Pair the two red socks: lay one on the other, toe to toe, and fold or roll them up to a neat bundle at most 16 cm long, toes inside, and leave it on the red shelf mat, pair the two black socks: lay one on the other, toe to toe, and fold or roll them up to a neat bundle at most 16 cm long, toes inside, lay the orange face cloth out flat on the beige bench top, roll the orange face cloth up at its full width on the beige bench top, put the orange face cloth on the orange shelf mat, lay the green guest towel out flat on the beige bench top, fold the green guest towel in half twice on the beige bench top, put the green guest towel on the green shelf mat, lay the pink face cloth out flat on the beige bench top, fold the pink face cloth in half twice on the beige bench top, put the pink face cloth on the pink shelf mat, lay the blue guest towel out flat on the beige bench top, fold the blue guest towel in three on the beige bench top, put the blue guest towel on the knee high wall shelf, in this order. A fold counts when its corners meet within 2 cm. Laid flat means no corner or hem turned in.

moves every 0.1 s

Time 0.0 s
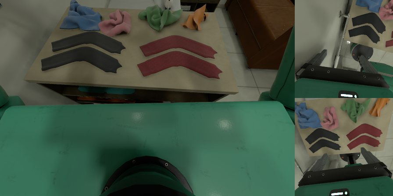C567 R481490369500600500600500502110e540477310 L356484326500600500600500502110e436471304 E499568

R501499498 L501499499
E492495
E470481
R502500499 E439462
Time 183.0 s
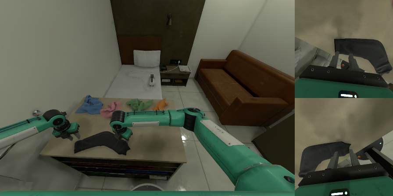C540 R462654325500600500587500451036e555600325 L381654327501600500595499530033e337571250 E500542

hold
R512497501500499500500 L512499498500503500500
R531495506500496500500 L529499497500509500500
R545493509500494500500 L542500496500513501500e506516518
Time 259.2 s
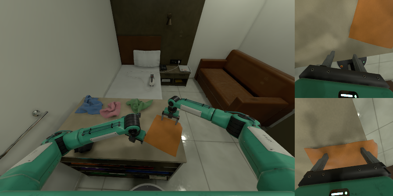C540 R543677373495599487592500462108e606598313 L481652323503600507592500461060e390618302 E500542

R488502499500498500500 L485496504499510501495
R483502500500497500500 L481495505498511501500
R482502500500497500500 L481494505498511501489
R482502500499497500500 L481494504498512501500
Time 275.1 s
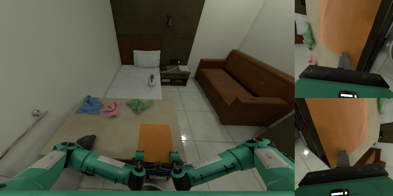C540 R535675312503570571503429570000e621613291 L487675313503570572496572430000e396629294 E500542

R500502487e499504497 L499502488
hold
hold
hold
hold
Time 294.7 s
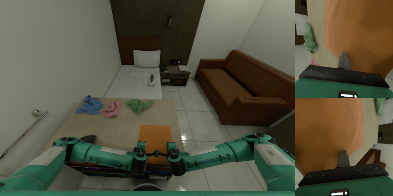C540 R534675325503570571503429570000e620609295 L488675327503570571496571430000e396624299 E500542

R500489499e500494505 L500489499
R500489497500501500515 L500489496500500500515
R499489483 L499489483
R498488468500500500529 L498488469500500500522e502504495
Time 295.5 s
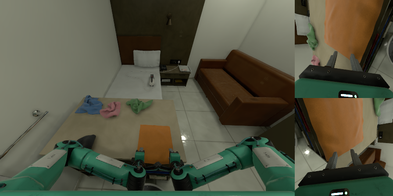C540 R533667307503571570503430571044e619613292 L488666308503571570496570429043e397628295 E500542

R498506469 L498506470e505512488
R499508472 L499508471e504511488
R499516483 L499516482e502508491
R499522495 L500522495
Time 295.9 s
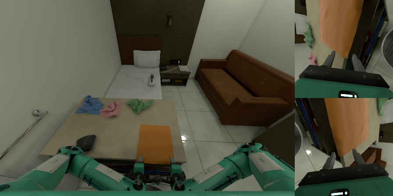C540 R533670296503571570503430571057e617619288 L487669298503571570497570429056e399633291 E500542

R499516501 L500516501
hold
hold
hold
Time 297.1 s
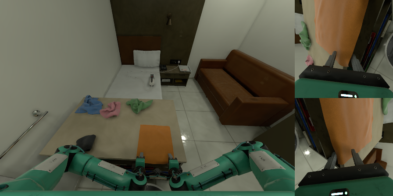C540 R533679304503571571503429570050e617617290 L488678306502571571497571429049e397631291 E500542

R500493495 L500493496
R499493495500500500493 L499493495500500500493
R499494496 L499494496
R499495497500500500493 L499494497500500500493
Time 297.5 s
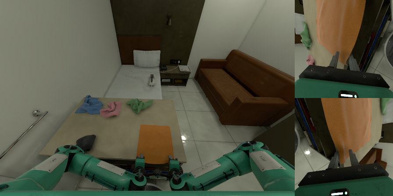C540 R533676303503571571503429571034e618617289 L488676305502571570496570429033e397632292 E500542

R500495497 L500495497e500497503
R500495497 L500495497e501497503
Le500499502
hold
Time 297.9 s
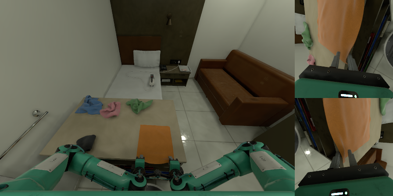C540 R533675302503571570503429571027e618617289 L488674304502571570497570429026e398631292 E500542

R499499499
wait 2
R500499499
R500499499500500500493 L500500498500500500493
R500500498
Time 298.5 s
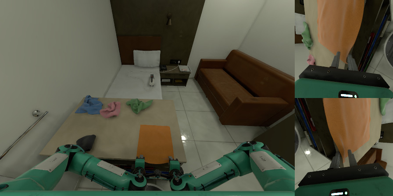C540 R533675302503571570503430571023e618617289 L488674304502571570496570429019e398631292 E500542

R500500498500500500489 L499500497500500500493
R500500497 L499500497
R499500497501500500495 L499500497501500500496
hold
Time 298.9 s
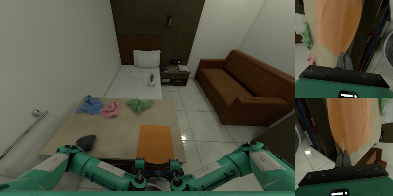C540 R533675301503571571503429571004e618618289 L487675303502571571496571429005e398632292 E500542

R500500498500500500495 L500500498500500500495
R500501498 L500501498
L500501498
hold
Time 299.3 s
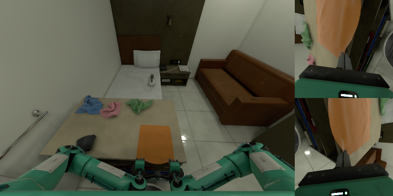C540 R533675301503570571504429570002e618618289 L487675303502571571496571429002e398632291 E500542

R500501498
hold
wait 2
R500499499493500500500 L499497499494500500500
R500496499486500500500 L499495499487500500500
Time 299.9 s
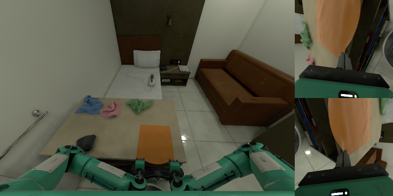C540 R533675301503572569504431572002e618618289 L487675303502573568496568427002e398632292 E500542

R500495500483500500500e507484509 L499494500484500500500
R500495500484500500500e507484510 L499494499485500501500
R500494500485500501500e507484508 L499494499485500501500
R501494499485500501500 L499495499484500500500
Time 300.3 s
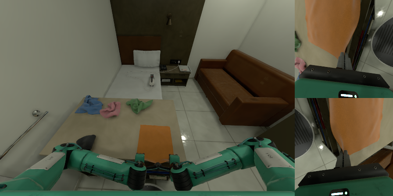C540 R533673301502587550504450587002e621611292 L487673302501587550496550413002e396629293 E500542

R500495500485500501500 L499495500485500500500
R499496501485500500500 L499496500486500501500
R500497501485500500500 L499497501485500501500
R500497501485500501500 L500497501485500500500
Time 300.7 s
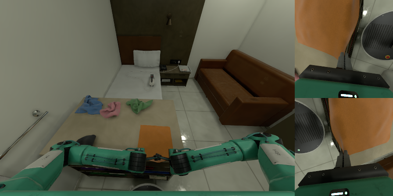C540 R533671301502596529504471596002e623606295 L487671303500596529495529404002e395627295 E500542

R500497501486500501500 L500497501486500500500e500493508
R500496501486500501500 L500496501486500501500
R500496501485500501500 L500496501485500501500
R500497501485500500500 L500497501485500500500
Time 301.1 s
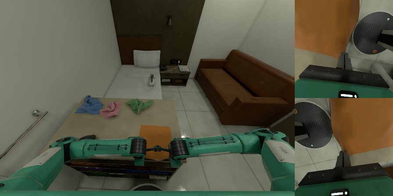C540 R533670302500600507505493600002e625601297 L487670303500600507495507400002e395625298 E500542

R500498501486500500500 L500498501486500500500
R499499502486500501500 L500499501486500500500
R499500502485500501500e497493507 L500499502486500501500
R500499502486500500500 L500499502485500501500
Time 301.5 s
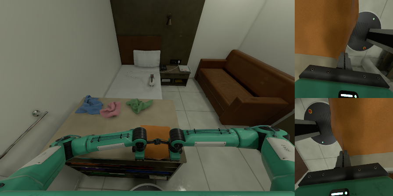C540 R533670303499599488505512599002e624599299 L487669304499599488495488401002e396624299 E500542

R500499502486500500500 L500499502485500500500
R500500501485500501500 L500500502486500500500
R500500502485500501500 L500500502486500501500
R500500502486500501500 L500500502486500501500e507496509
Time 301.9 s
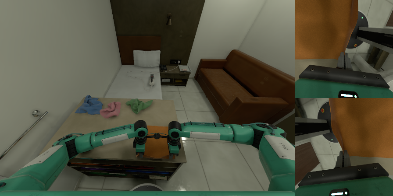C540 R533670304498594467504533594002e622598301 L487670305498594467495467406002e399624301 E500542

R500501502487500500500 L500501502486500500500e505491513
R500502502487500500500 L499503502487500500500e506494510
R499503502487500501500 L499503502487500501500e508498506
R499503501487500501500 L500503501487500501500e509496507
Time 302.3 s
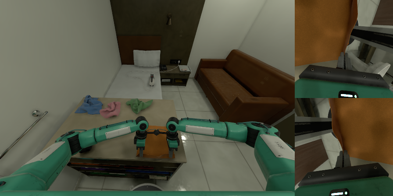C540 R533671305498586448504552586002e619600303 L487670307497586448496448415002e401621304 E500542

R500503501487500500500 L500503501487500500500e509493510
R500504502487500500500 L500504502487500500500e510495509
R500506501486500501500 L500506501486500501500e512497508
R500506499486500501500 L499507500486500501500e513496509
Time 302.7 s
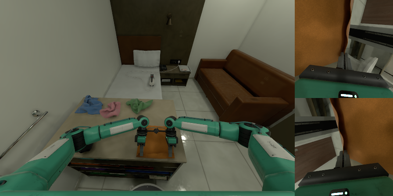C540 R533673306496572430503570572002e614604305 L488673308496571430496430429002e406619308 E500542

R500504498491500500500 L499504499491500500500e508497506
hold
R499499499
R499499499500500500500
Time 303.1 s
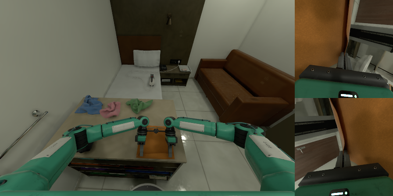C540 R533674306496566425503575566002e612605305 L487674308496565425496424435002e407619309 E500542

hold
L500500500
hold
hold
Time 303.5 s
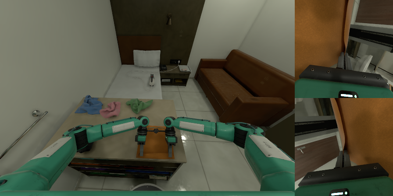C540 R533674306496566425503576565002e611605305 L487674308496566425496424435002e407619309 E500542

hold
R500499499500500500514 L499499498500500500514
R500498498500500500508 L499498498500500500508
L499498498
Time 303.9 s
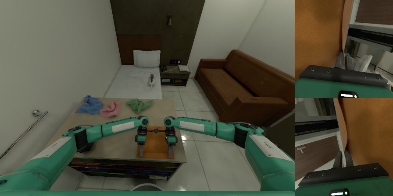C540 R533674306496565425503576565010e612605305 L487674308496566425496424435010e407619310 E500542

R500500499 L500499500
R500498505 L500498505
R500498510 L500498510
R500498513502500500500 L500498513502500500500
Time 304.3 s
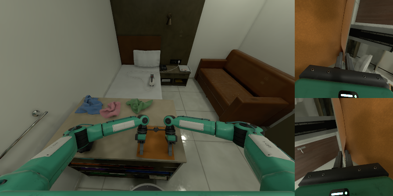C540 R533673309496566425503575566010e611605306 L487673310496566425496425434010e408618310 E500542

R500498514505500499505 L500497514505500500505
R500496510509500499500 L500495509509500500500
R499493504511500500508 L500494504511500500505
R499492501513500500500 L500493501513500499500
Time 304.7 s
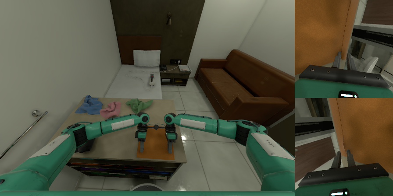C540 R533672313497575434503566575019e612602306 L488671314496575434496434425020e407615312 E500542

R500492501513500499505e510488500 L500492502513500499504
R500493502513500499500e509488500 L499493502513500499500
R500493502514500499505 L500493501514500500506
R500494497515500499500 L499494498515500500500
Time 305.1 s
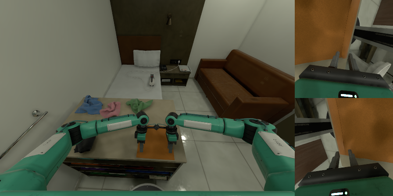C540 R534669314498587451504549587029e617598305 L488669315497587451496451413030e402612312 E500542

R500496493516500499506 L499495494516500499505
R500496492517500500500 L499497491517500499500
R499496492517500500505 L499497491517500499506
R499496491517500499500 L500496492517500499500
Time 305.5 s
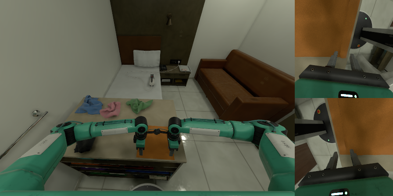C540 R534668311499597475505525597040e622596303 L487667312498597475495475403041e397611311 E500542

R499497491517500499506 L499496492517500499505
R500497491517500499500 L499496491517500499500e496497500
R500496492516500499500 L499497491516500500500
R499497494510500500500 L500498494510500500500
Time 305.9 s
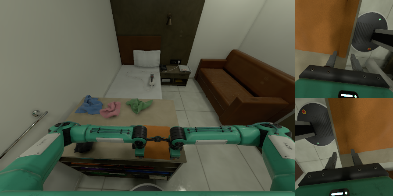C540 R533666307500600499505501600046e624596300 L487666309499600499495499400046e395610311 E500542

R499499498504500500500 L500499498
hold
L499500500500500500500
hold
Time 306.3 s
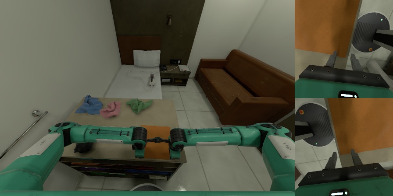C540 R533666307500600500505500600046e625596300 L487666309499600500495500400046e395610311 E500542

R499500498500500500503 L500500498501500500503
R497505496503500500500 L501505497503500500500
R496511495506500500493 L501511495505500499493
R495513495507499500500 L501514494507500499500
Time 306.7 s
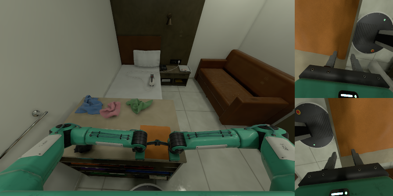C540 R532670306500600506505494600042e624598299 L488669308500600505495505400042e395612310 E500542

R496513495506500499500e494508500 L501514495507500500500
R498512497504500499500e495505501 L501512496504500500500
R499511499 L500511498
R499510499 L500511500
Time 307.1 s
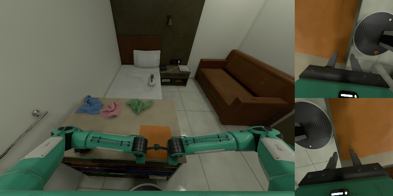C540 R531675306501599510504490599042e622602299 L488675307500599510495510401042e396614308 E500542

R499509499500500500495 L499510500500500500496
R500505500501500500500 L499506500501500500500
R500501501502500500496 L500501500502500500495
R500501502 L500500501
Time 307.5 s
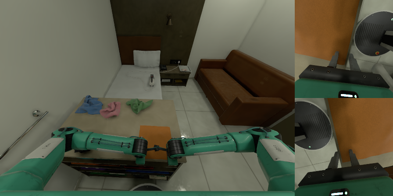C540 R531677306501599511504489599034e622603299 L488677307500599512495512401034e396616308 E500542

R500501504502500500495 L500500504501500500495
R500501505 L500500505502500500500
R500501506502500500496 L500500507503500500494
R500501506503500500500
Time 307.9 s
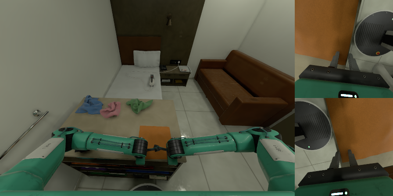C540 R531677307501599513504487599027e622603300 L488677308500599513495513401030e396616308 E500542

R500501507503501500495 L500499509502500500492
L501499510503500500500
R500501507503500500495 L501499512504500499491
hold
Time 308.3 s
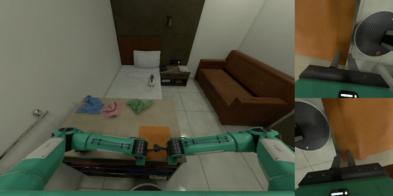C540 R532677309501599515504485599019e622603300 L488677308500599513494513401027e396616309 E500542

R500501504502500500496 L500499514504499500490
R500501504502500500500 L501499515
R500501504 L501499516
hold
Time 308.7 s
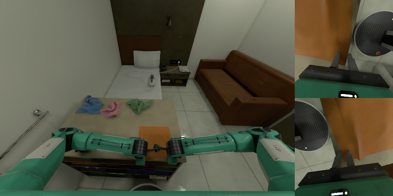C540 R532677310501599517504483599016e622603300 L488677308500599513495513401026e396616309 E500542

L501499517505500500500
hold
hold
R500500502501500500505 L500499511504499500515
R500500502501500500504 L500499505503499500510
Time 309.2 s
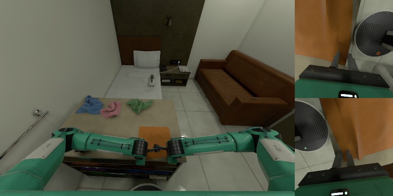C540 R532677310501599517504483598016e622603300 L488677307500599514495514401027e396616308 E500542

R500499500 L500499499501500500500
R500497499500501500514 L500498489499500500500
R500493496496500500500 L500492490497500500500
R500489494491500501521 L500487496495500500506
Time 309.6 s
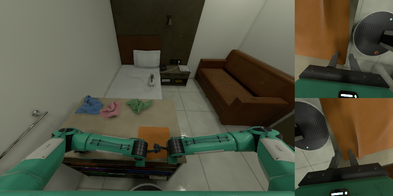C540 R531675308501599514504486599031e622602299 L488676304500599511495511401036e396616306 E500542

R499486496489500501500 L500484500492500500500
R499486497489500500500 L500485501490500500500
R499490498493500500500 L499490501493500500500
L499496500
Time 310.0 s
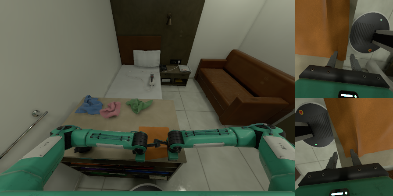C540 R531670307500600500505500600042e622599300 L488670305500600500495500400042e396614308 E500542

hold
hold
hold
hold
R500506501497500500505 L500506495497500500505
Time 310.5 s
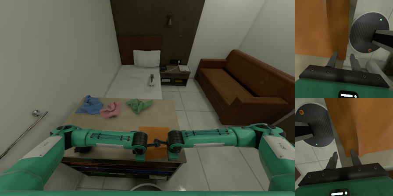C540 R531670307500600500505500600042e622599301 L488670305500600500495500400042e395614308 E500542

R500512502495500500500 L500512492495500500500
R500512501 L499512494
R500508500499500500497 L499508497499500500497
R499506499 L499507498
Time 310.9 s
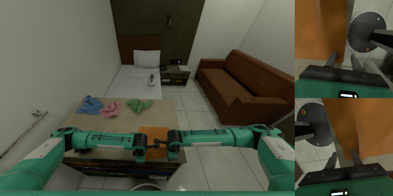C540 R531675307500600495505505600047e622600300 L488675303500600495495495400047e396616307 E500542

R499505499 L500506499
R500503496 L500504498
R500501492 L499501496
R500501489 L499501495e500498502
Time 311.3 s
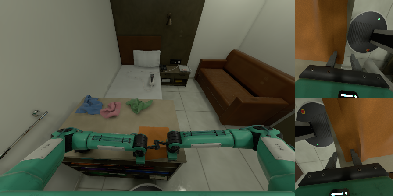C540 R531676306500600495505505600044e621601300 L488676302500600495495495400044e396616306 E500542

R499501488 L499501495
R499501488 L499501495
R499501488 L499501494
R500501488 L499501494
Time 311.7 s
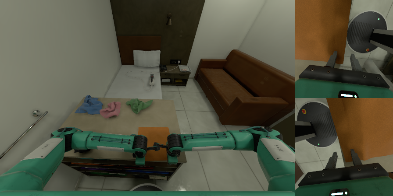C540 R531676303500600496505504600044e622602299 L488676301500600496495496400044e395616307 E500542

R500501488e500500500 L499501494
R500501488 L500501494
R500501489 L500501495
R500501492
